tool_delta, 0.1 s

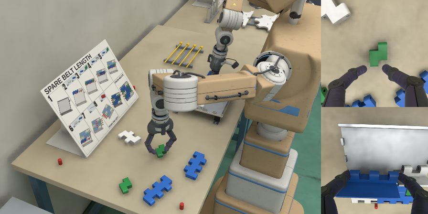R 222 871 1291, -11 99 5, -42 0 -91, 92, tips 0 -55 146, 0 54 147. L -1 930 945, 0 100 0, 95 0 31, 30, tips 0 23 146, 0 -23 146. Base. Camera 1830, 0 61 79, 100 0 0

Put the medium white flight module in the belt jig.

R501501500500500499485t500527499i500462496 L500500500500500500501t500501500i500500500 B500500500
